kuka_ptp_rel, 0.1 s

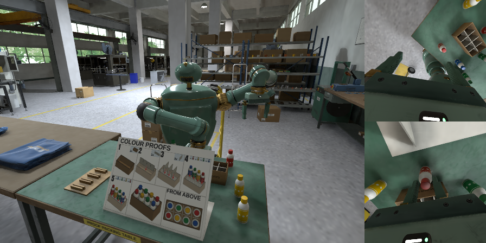R joints 110 12 -104 70 -107 98 -125, 580 -61 947, 0 0 -100, -50 -87 0, 35. L joints 149 51 -115 103 163 -121 89, 448 274 1147, 0 0 -100, 0 -100 0, 110. Torso joints 267. Base. Camera 1319 -252 1432, -94 16 -31, 17 99 -1

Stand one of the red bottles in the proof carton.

R: PTP_REL {A1 0.04, A2 -0.01, A3 0.00, A4 0.00, A5 0.02, A6 0.05, A7 -0.01}
R: GRIP(31.1)
